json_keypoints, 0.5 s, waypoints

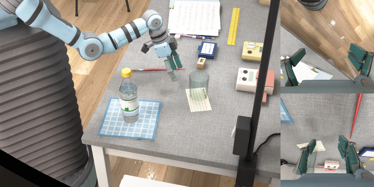R 521 -373 60, 25 -24 -94, 64 77 -2, 68. L 552 212 176, 0 0 -100, 0 100 0, 120. Camera -181 -1460 1081, 34 67 -66, 87 -49 -5
{"right": {"points": [491.6, -344.6, 173.1, 493.3, -406.6, 61.5, 549.5, -339.4, 59.4]}, "left": {"points": [552.3, 211.9, 295.6, 552.3, 282.1, 175.7, 552.2, 142.1, 175.5]}}

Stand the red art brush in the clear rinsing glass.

{"right": {"points": [520.4, -277.4, 169.6, 513.5, -308.8, 50.2, 543.2, -257.1, 49.8]}, "left": {"points": [552.1, 212.0, 295.7, 552.1, 282.0, 175.8, 552.0, 142.0, 175.7]}}
